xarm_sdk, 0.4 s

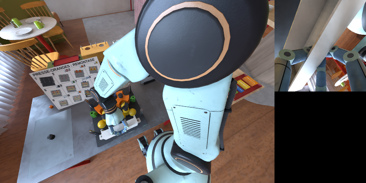R 152 232 949, -51 -3 -86, -86 -2 51, 5, tips 0 -13 145, 7 7 144, -7 6 144. Base. Camera 38 183 1489, 49 -21 -85, -38 -92 0
arm.set_servo_cartesian([152.1, 232.0, 949.1, 149.2, -0.9, -88.3])
arm.set_gripper_position(32)
arm.move_thumb(0.0, -12.7, 145.0)
arm.move_index(7.5, 6.6, 143.9)
arm.move_middle(-6.7, 6.4, 143.9)
base.move(0.0, 0.0, 0.0)

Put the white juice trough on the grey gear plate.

arm.set_servo_cartesian([152.5, 232.9, 946.2, 149.3, -0.9, -88.3])
arm.set_gripper_position(0)
arm.move_thumb(0.0, -6.6, 142.6)
arm.move_index(2.9, 1.4, 140.2)
arm.move_middle(-2.0, 1.2, 140.1)
base.move(0.1, 0.2, 0.0)
